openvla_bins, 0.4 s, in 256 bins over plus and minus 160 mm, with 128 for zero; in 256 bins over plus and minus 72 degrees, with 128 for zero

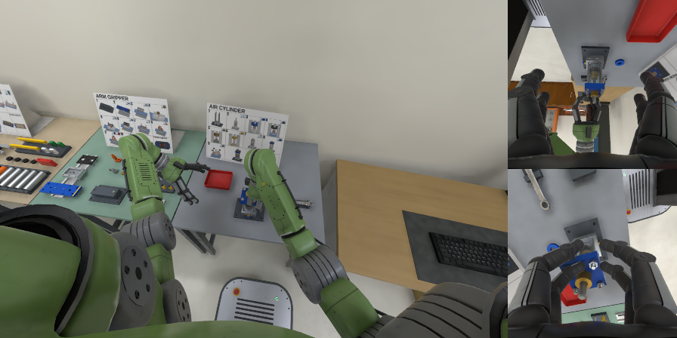R 18 128 734, 0 58 81, -40 74 -53, 20, tips 19 -19 147, 18 18 146, -18 19 146, -18 -19 147. L -217 61 732, 64 53 56, 15 -80 58, 126, tips 18 74 147, 18 -74 147, -18 -74 147, -18 74 147. Base. Camera 831, 0 -59 -81

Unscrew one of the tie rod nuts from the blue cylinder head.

122 133 124 127 163 177 42 128 128 128 128 128 128 128 128 128 128 128 128 128 128 128 128 128 128 255 128 128 128 128 128 128 128 128 128 128 128 128 128 128 128
